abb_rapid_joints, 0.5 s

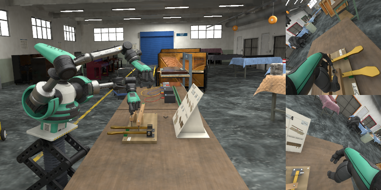R joints 145 13 -112 63 101 -82 58, 627 -63 1180, -1 0 -100, 97 -24 -1, 31, tips 15 24 125, 24 69 125, 7 70 125, -10 40 66, -22 39 60. L joints 104 57 -81 115 98 -62 -3, 485 93 975, 1 -1 -100, -49 87 -1, 22, tips 17 -21 107, 17 -71 109, 6 -45 62, -11 -43 55, -22 -42 51. Torso joints 187. Base. Camera 1030 -1336 1376, -31 93 -18, 95 31 -2
T_ROB_R: MoveAbsJ [145.0,13.4,-112.1,62.7,100.7,-82.0,58.2], vmax, fine, tool0;
T_ROB_R: g_MoveTo 30.7;
T_ROB_R: Set_thumb [14.9,23.9,124.6];
T_ROB_R: Set_index [23.7,69.3,125.0];
T_ROB_R: Set_middle [6.6,69.8,124.7];
T_ROB_R: Set_ring [-9.9,40.1,65.9];
T_ROB_R: Set_little [-21.5,39.2,59.6];
T_ROB_L: MoveAbsJ [103.8,57.3,-80.8,114.6,97.5,-62.0,-2.7], vmax, fine, tool0;
T_ROB_L: g_MoveTo 21.8;
T_ROB_L: Set_thumb [16.5,-21.1,107.0];
T_ROB_L: Set_index [17.1,-71.0,108.6];
T_ROB_L: Set_middle [6.1,-44.7,62.5];
T_ROB_L: Set_ring [-10.5,-43.4,55.5];
T_ROB_L: Set_little [-21.8,-41.7,51.2];
Set_torso [186.6];
Set_base [0.0,0.0,0.0];

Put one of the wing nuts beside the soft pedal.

T_ROB_R: MoveAbsJ [145.3,13.4,-112.0,62.6,100.7,-82.2,58.0], vmax, fine, tool0;
T_ROB_R: g_MoveTo 30.9;
T_ROB_R: Set_thumb [14.8,23.9,124.6];
T_ROB_R: Set_index [23.7,69.2,125.0];
T_ROB_R: Set_ring [-9.8,39.9,65.1];
T_ROB_R: Set_little [-21.4,39.2,59.7];
T_ROB_L: MoveAbsJ [112.8,55.0,-86.6,129.2,70.7,-78.5,62.8], vmax, fine, tool0;
T_ROB_L: g_MoveTo 47.2;
T_ROB_L: Set_thumb [15.2,-1.9,123.3];
T_ROB_L: Set_index [15.1,-89.9,125.1];
T_ROB_L: Set_middle [6.1,-43.3,71.7];
T_ROB_L: Set_ring [-10.3,-41.1,60.6];
T_ROB_L: Set_little [-21.0,-38.1,56.2];
Set_torso [185.0];
Set_base [0.1,-0.1,0.0];
